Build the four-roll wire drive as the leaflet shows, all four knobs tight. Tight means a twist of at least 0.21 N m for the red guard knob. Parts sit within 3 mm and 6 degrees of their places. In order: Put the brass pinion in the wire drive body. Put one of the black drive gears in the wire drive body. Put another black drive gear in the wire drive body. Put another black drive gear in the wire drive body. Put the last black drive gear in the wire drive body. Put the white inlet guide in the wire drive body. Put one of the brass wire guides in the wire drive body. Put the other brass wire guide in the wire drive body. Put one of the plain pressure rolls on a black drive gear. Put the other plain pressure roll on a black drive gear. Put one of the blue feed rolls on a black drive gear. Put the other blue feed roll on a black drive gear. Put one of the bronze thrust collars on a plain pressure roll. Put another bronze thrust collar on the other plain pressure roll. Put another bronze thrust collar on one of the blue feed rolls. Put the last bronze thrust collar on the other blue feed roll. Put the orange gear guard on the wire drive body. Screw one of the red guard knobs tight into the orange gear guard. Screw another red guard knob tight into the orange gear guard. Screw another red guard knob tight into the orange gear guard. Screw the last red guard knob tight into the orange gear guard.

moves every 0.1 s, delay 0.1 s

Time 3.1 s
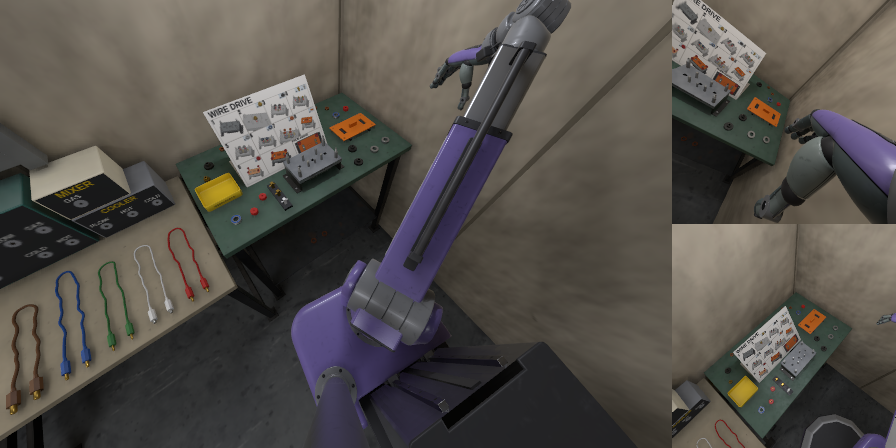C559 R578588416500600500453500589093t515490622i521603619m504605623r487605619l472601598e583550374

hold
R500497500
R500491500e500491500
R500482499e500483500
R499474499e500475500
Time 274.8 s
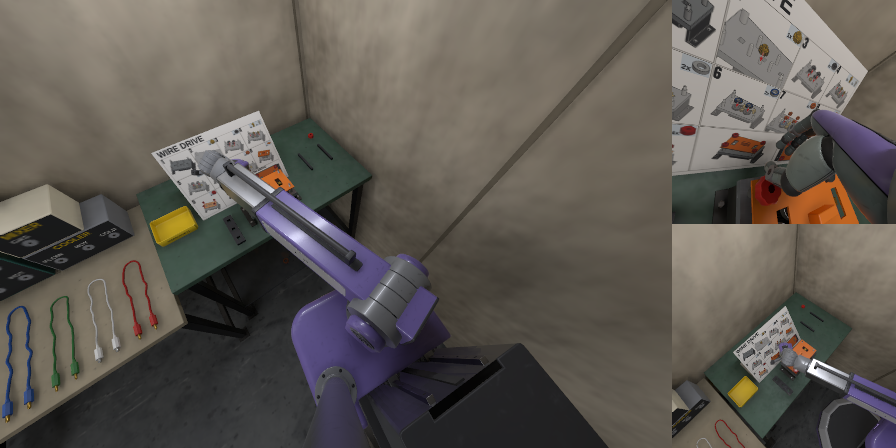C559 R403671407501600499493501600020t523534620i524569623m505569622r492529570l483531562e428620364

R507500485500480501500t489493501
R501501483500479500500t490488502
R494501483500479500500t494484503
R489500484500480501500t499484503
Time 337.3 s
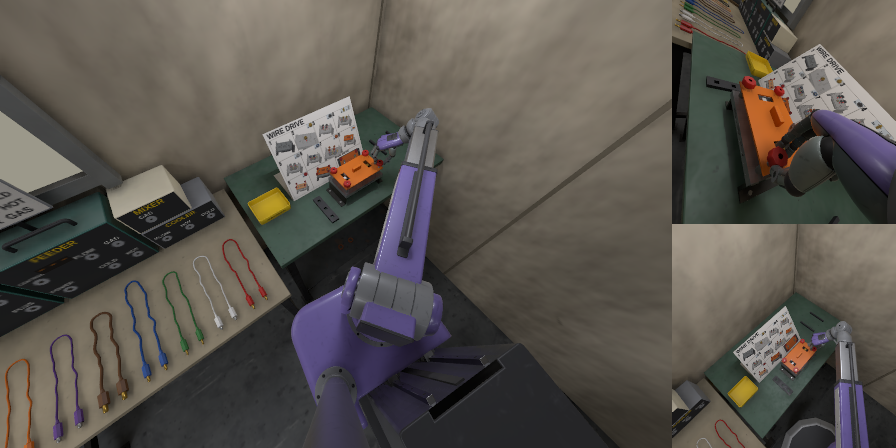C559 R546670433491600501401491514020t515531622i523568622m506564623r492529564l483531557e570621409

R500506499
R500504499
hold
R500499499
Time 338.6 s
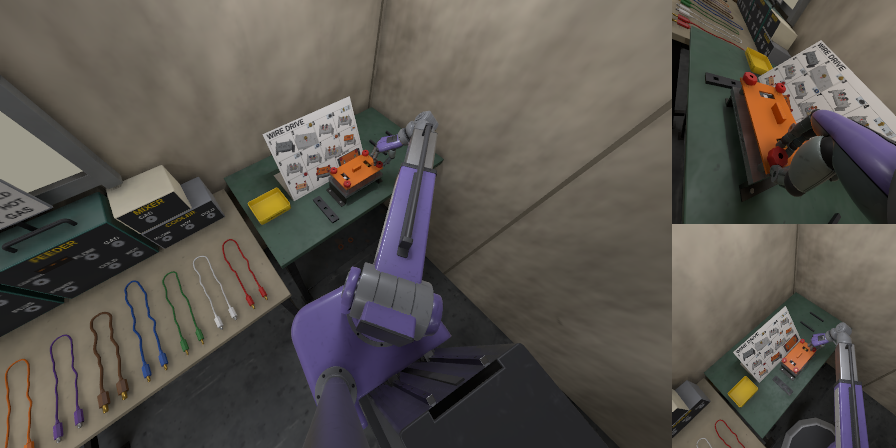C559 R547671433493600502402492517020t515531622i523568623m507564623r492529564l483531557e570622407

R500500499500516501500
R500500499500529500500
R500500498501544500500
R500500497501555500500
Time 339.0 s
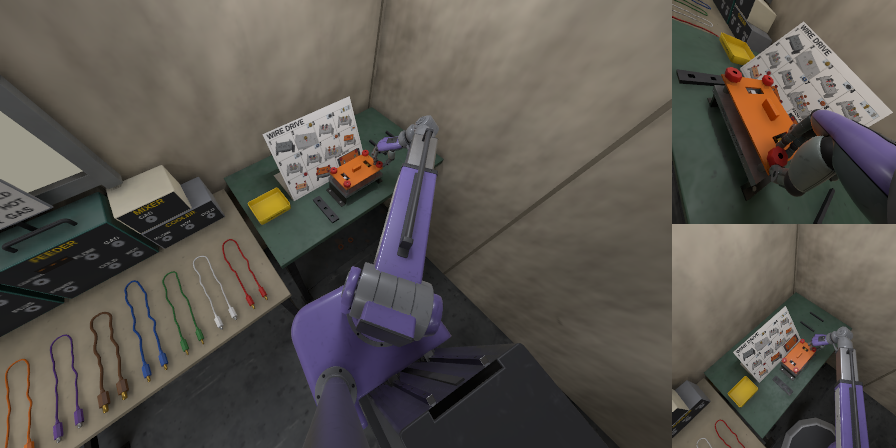C559 R547671433494600504414493550020t516531622i523568623m506564622r492529564l483531557e567622397

R500500497501561500500
R499500497501563500500
R499500497501560500500
R498500498501556499500
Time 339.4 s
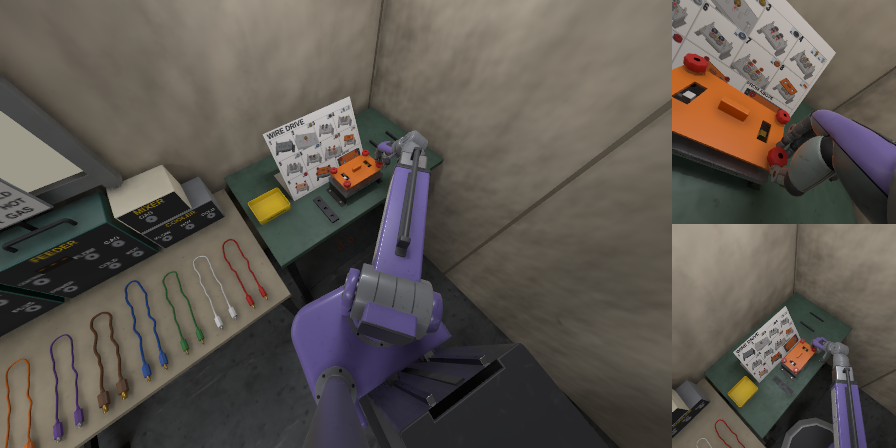C559 R547671432498600507477493597019t515532622i523568623m506564622r492529564l483531557e552621378

R498500499501552499500
R498500499501551499500
R497500499501551499500
R497500500500556499500
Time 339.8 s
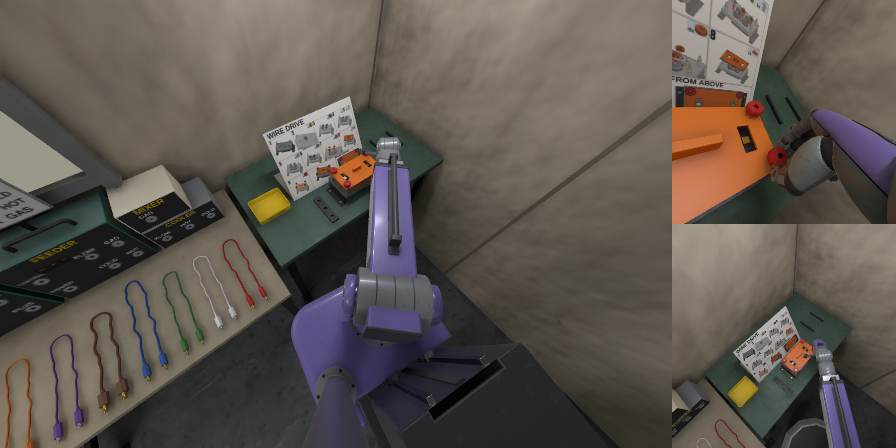C559 R546671431502600507544493590019t515532622i523568623m506564622r492529564l483531557e534621376

R498500501500560499500t502519493i499488497
R498500501500563499500
R498500502500564498500
R498500502499563499500
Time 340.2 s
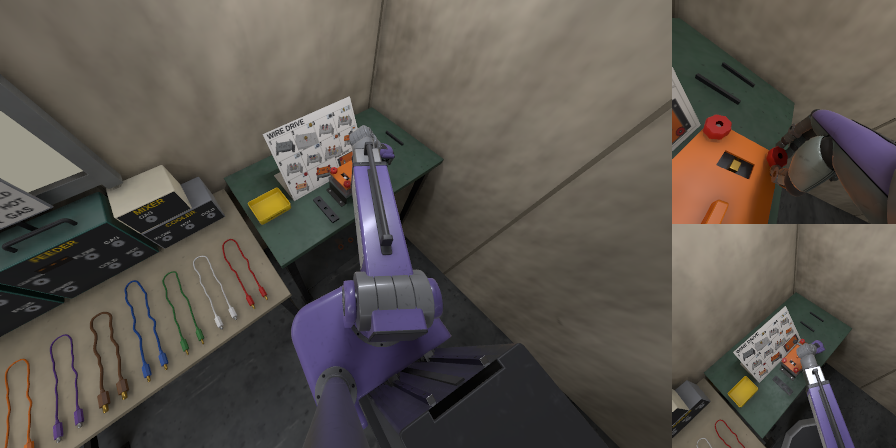C559 R546671431507600504595493529019t515531622i523568623m506564622r492529564l483531557e519621393

R499500502499561499500
R499500502499553499500
R500500502498541499500
R500500501498523500500
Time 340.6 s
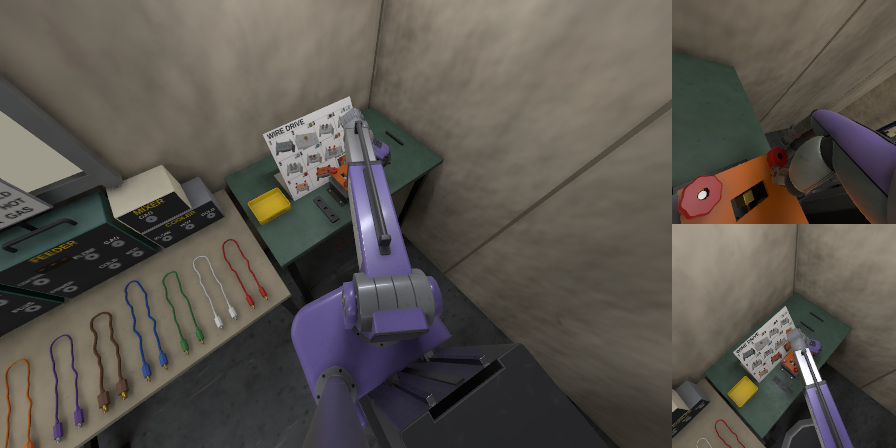C559 R545671432508600498591492460019t514531622i523567623m506564622r492529564l483531557e516622415

hold
R501500500499502500500
hold
Rt504519493m500491496
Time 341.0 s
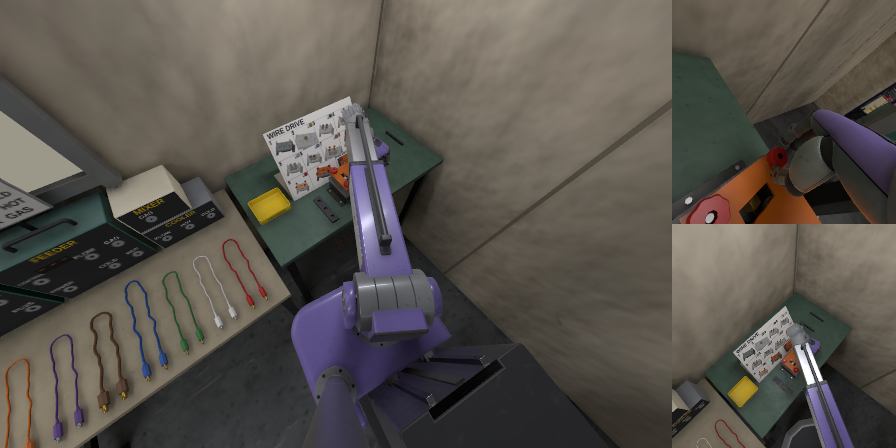C559 R545671432508600496588492452019t514531622i523567623m506564622r492529564l483531557e517622419

R505500499500500501500t502509497i499495499m500495498r500500499
R512500497500500502500t500499500i500501500m499500500r500500501l500500501
R517500500501498502500m500501500r499500500l499500500
R518500505501495502500r500500499l500500499
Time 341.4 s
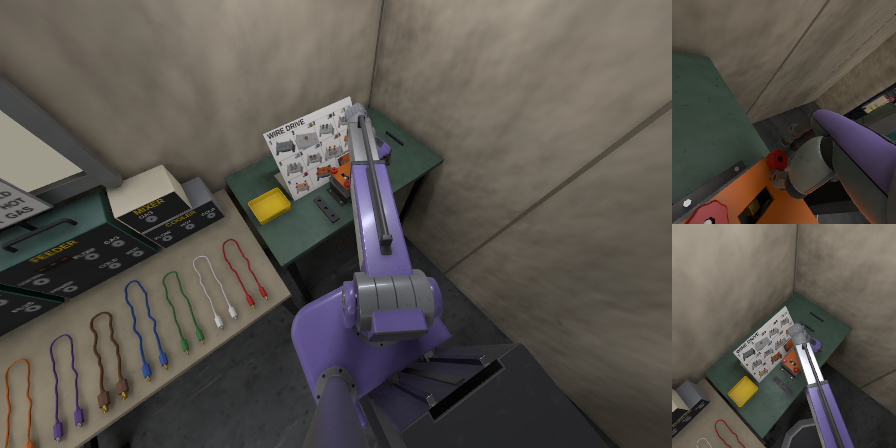C559 R549671432505600497589494454031t509520623i523568622m506564622r492529565l482531557e521621418

R518501507501492502500t503507499i500502500m500503500r500500499l501500500
R519502504501491502500i500503500m500503500l501500500
R519501498501489502500t505512498i500503500m500503500
R516500492501485502500t501515497i500501500
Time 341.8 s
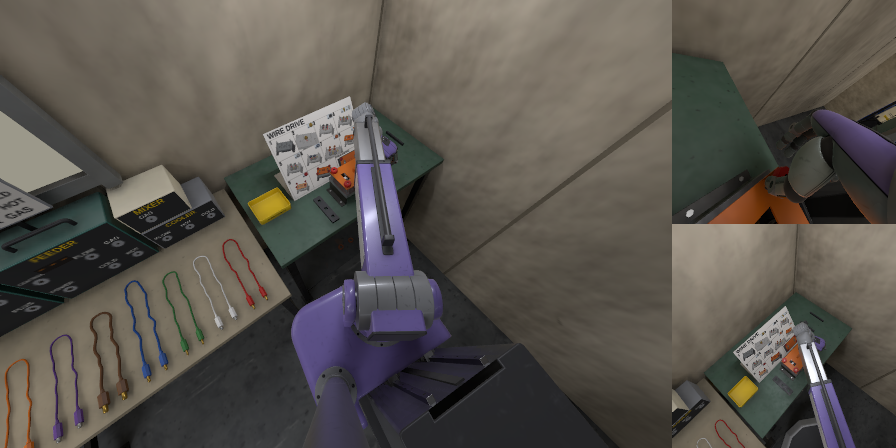C559 R555672433502600499594498466032t518522623i523571623m506567622r492529564l483531556e526621415

R509499488500482501500t498513497i500499500
R503499487500480501500t496509497i500498500
R497499488500480501500t494503499i500497500
R492499491501479501500t494499500
